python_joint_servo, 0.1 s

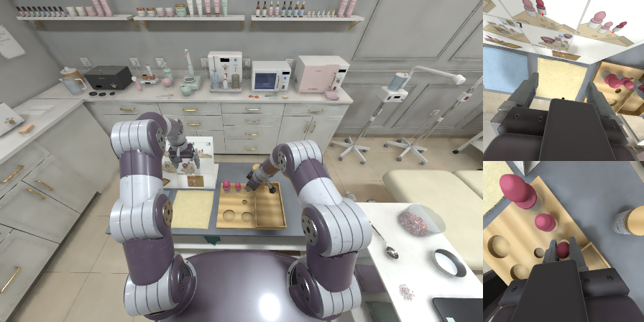R joints -11 28 45 79 57 21 -102, 494 -37 74, 20 34 -92, 87 -50 1, 24. L joints 9 39 5 82 0 53 -9, 529 265 204, 0 0 -100, 0 -100 0, 94. Torso joints 788. Base. Head 0 48. Camera 22 1 802, 67 0 -75, 0 -100 0
right.servo_j([-0.192, 0.497, 0.779, 1.381, 0.987, 0.362, -1.775])
right.gripper.move(0.024)
left.servo_j([0.160, 0.683, 0.093, 1.438, 0.001, 0.926, -0.161])
left.gripper.move(0.094)
torso.move(0.788)
base.move(0.000, 0.000, 0.000)
head.move(0.001, 0.839)

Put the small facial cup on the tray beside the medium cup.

right.servo_j([-0.193, 0.479, 0.841, 1.345, 1.054, 0.352, -1.843])
right.gripper.move(0.014)
